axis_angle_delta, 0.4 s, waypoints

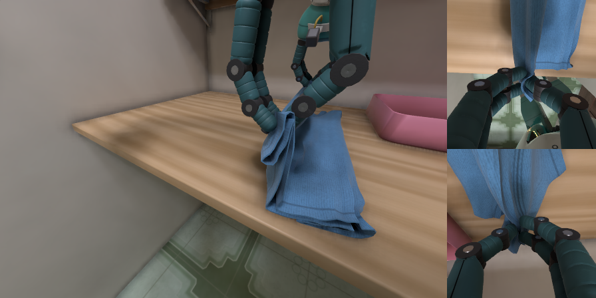R 600 -245 910, 38 -23 -90, 58 81 3, 0, tips 0 -13 146, 12 5 146, -12 3 147. L 329 -62 904, 0 0 -100, -59 -81 0, 0, tips 0 12 145, 12 -2 147, -12 -2 145. Base. Head -3 30. Camera 188 -5 949, 86 -4 -50, -5 -100 0

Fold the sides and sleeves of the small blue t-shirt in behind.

right position: -1.2 -1.7 2.4; rotation: -0.59 -0.81 -0.09 4.7; thumb: 0.0 1.6 -0.7; index: 0.0 -1.0 -0.4; middle: 0.0 -1.2 -0.6
left position: -1.3 -1.7 2.2; rotation: -0.28 0.80 -0.52 0.1; thumb: 0.0 -1.3 -0.6; index: 0.0 1.1 -0.5; middle: 0.0 0.7 -0.3
base: 0.0 0.0 0.0
